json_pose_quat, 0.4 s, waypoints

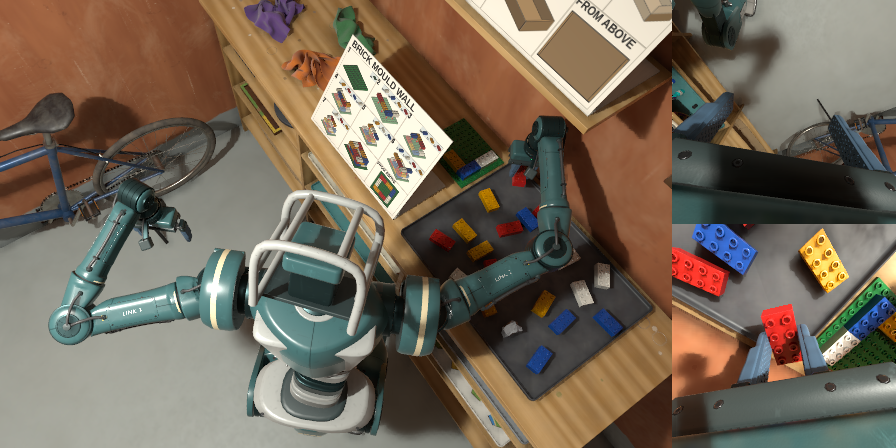R 515 -483 88, 1 1 -100, 1 100 1, 31. L 200 423 118, 0 0 -100, 0 100 0, 110. Base. Camera -273 -78 1320, 42 6 -91, 13 -99 0
{"right": {"position": [0.515, -0.483, 0.088], "rotation": [0.004, 0.006, 1.000, 0.005], "gripper": 0.031}, "left": {"position": [0.200, 0.423, 0.118], "rotation": [0.002, 0.000, 1.000, 0.000], "gripper": 0.110}, "base": [0.000, 0.000, 0.000]}

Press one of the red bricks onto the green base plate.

{"right": {"position": [0.516, -0.482, 0.087], "rotation": [0.004, 0.006, 1.000, 0.004], "gripper": 0.023}, "left": {"position": [0.200, 0.424, 0.117]}, "base": [0.043, 0.039, -0.048]}
